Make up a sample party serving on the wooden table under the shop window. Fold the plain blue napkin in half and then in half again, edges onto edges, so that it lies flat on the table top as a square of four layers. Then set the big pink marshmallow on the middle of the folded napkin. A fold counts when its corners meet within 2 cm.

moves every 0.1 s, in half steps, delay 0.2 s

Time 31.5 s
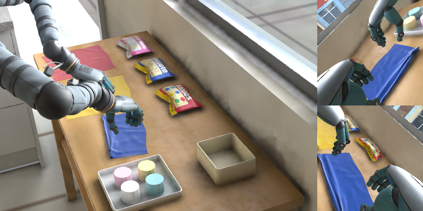C532 R457715572500599511563491577039t514520624i521574625m504574625r487575622l472577609e432639488 L435714604513599497405514527040t515480624i521426625m504426625r487425622l472423610e381639667

R517506514497472501500 L505504496507534500500e522468493
R516506516497472501500r500499500l500499500 L506504495506534502500
R515504513496476499500 L505504496506528502500
R508504513497478501500 L502504497504524501500
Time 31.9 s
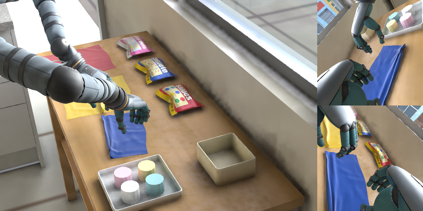C532 R461716575497600509545493589039t514520624i521574625m504573625r487575622l472577609e438632496 L437715603512599499415511551040t515481624i521426625m504426625r487425622l472424610e385632666

R509502508497482501500 L501502498503520499500
R511498502 L501500498503512499500
hold
R494500498500500500500e500504500
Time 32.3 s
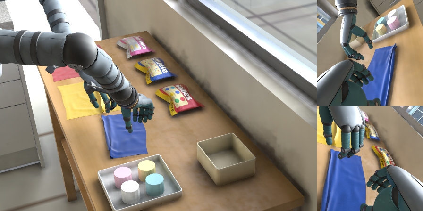C532 R465716577497600507533495594039t514520624i521574625m504573625r487574622l472576609e444620510 L438716603512599501423509563040t515481624i521426625m504426625r487425622l472424610e388629664

R494500498e501510496
hold
hold
R497500501
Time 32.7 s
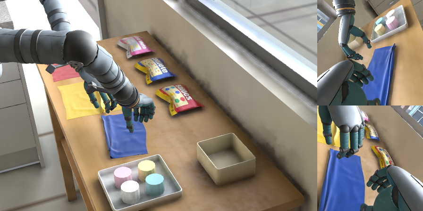C532 R464717576497600507533495594039t514520624i521574625m504573625r487574622l472576609e444621509 L438716603512599501423509563040t515481624i521426625m504426625r487425622l472424610e388629664

hold
hold
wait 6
Re500506500
Re500506500
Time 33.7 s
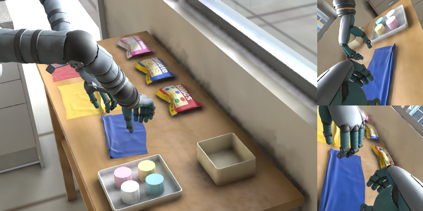C532 R464717577497600507533495594039t514520624i521574625m504573625r487574622l472576609e444621509 L438716603512599501423509563040t515481624i521426625m504426625r487425622l472424610e388629664

Re501500506
Re500506500
Re500506500
R499500504500496500500e504502515 L498500499500506500500t500499500i500501500m500501500r500501500
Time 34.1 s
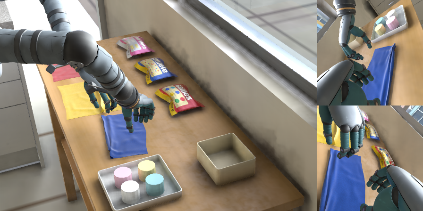C532 R464717577497600507533495594039t514520624i521574625m504573625r487574622l472576609e444621509 L438716603512599501423509563040t515481624i521426625m504426625r487425622l472424610e388629664

R508504510497484501500e507502529 L501502498503518499500
R510508517496476499500 L505504496507530500500
R504512519497472501500 L508506496507534500500
R495514525499472502500e486602464 L507506493507534500500e520486485
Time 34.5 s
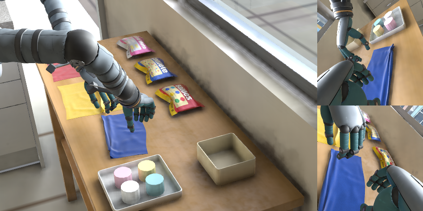C532 R466717578496600506526496597039t514520624i521574625m504573625r487574622l472576609e445621514 L438717602512599501429508570038t515480624i521427625m504427625r488426622l472424610e391626662

R487516533500472500500 L504510483504532501500
R495520528496470495500 L503514471503534499500
R502526528493468493500 L506518463503534499500
R496530527495472494500 L508522457500534500500
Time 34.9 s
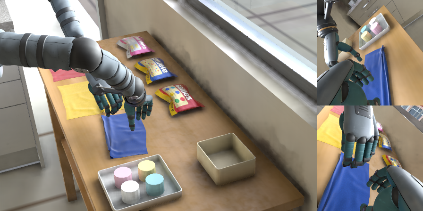C532 R462719586492599507505493600039t514520624i521574625m504573625r487574622l472576609e444634513 L440719600512599502449504586038t515480624i521427625m504427625r488426622l472424610e397624655

R485524529499474497500 L508524457500534500500
R484522523501480498500 L504526462500530500500
R487524513501490498500 L502528472500522500500
R491522506 L498530484500514500500e502546489
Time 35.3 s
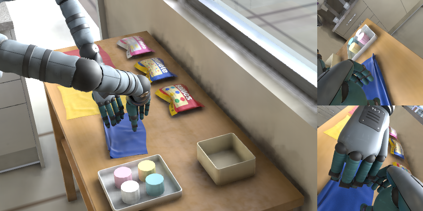C532 R462726591494600503485497599039t514520624i521574625m504573625r487574622l472576609e442644520 L442724590513599500474504596038t515480624i521427625m504427625r488426622l472424610e406625642

R493518503500500500500 L497528493
R493514503 L498524499
R493512503 L498518499
R496508499 L498512499
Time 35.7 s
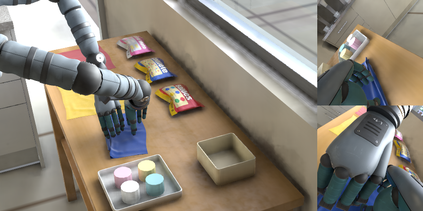C532 R460731592494600502482496598039t514520624i521574625m504573625r487574622l472576609e441647522 L443730587512599499482503598038t515480624i521427625m504427625r488426622l472424610e406632641

R497506498
Rt501501500
hold
Rt501501501
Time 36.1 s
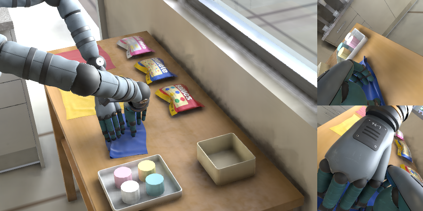C532 R460732593494600503482496598039t514520624i521574625m504573625r487574622l472576609e441648523 L443732587512599499482503598039t515480624i521427625m504427625r488426622l472424610e406633640

R496506499
R494508498 L496510502
R494510498t500504500i500496500m500496500r500496500l501496500 Lt500496500i500505500m500504500r500504500l500503500
Rt500506500i500495500r500495500l501495500 Lr500505500l500504500
Ri500495500m500495500r500495500l500495500 L499510502i500505500m500505500r500505500l500504500
